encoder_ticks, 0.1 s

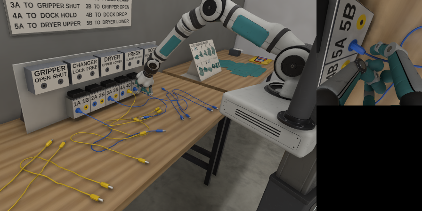R joints -13 62 78 -39 12 -116, 802 143 69, 53 -1 -85, -82 25 -52, 32, tips 0 29 99, 15 -5 147, 16 22 108, -10 13 146, 14 5 119. Torso joints 784. Base. Camera -252 791 593, 71 -54 -45, -57 -82 9
1896,2748,2932,1601,2186,732,32,0,29,99,15,-5,147,16,22,108,-10,13,146,14,5,119,784,0,0,2048

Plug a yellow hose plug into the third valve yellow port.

1883,2680,3027,1516,2190,869,32,0,28,100,15,-5,147,16,22,108,-10,13,146,16,5,116,784,0,0,2048
